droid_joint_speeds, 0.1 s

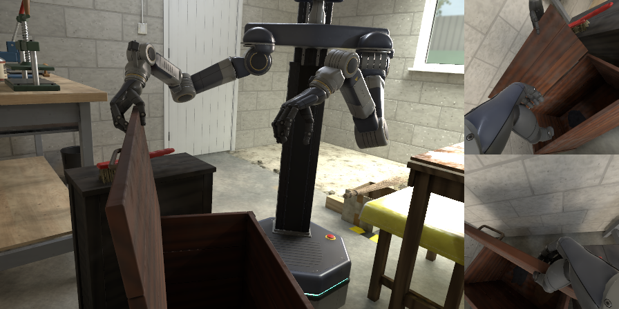R joints 76 70 -60 74 70 -74 66, 552 -492 316, 39 61 -69, 50 -77 -40, 16, tips 17 31 123, 22 62 124, 4 63 124, -12 62 122, -28 63 109. L joints -8 52 -24 85 34 -89 -29, 535 -73 307, 22 1 -97, -35 93 -7, 57, tips 15 -11 124, 20 -82 126, 4 -83 125, -13 -83 122, -28 -85 109. Torso joints 417. Camera 1421 -122 505, -95 -12 -27, -14 99 5

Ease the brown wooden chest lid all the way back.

[-0.06, 0.04, 0.03, -0.15, 0.04, -0.02, -0.02, 0.98, 0.000, 0.000, 0.000, 0.000, 0.000, 0.000, 0.000, 0.000, 0.000, 0.000, 0.000, 0.000, 0.000, 0.000, 0.000, 0.00, 0.00, 0.00, 0.00, 0.00, 0.00, 0.00, 0.41, 0.000, 0.000, 0.000, 0.000, 0.000, 0.000, 0.000, 0.000, 0.000, 0.000, 0.000, 0.000, 0.000, 0.000, 0.000, 0.000]
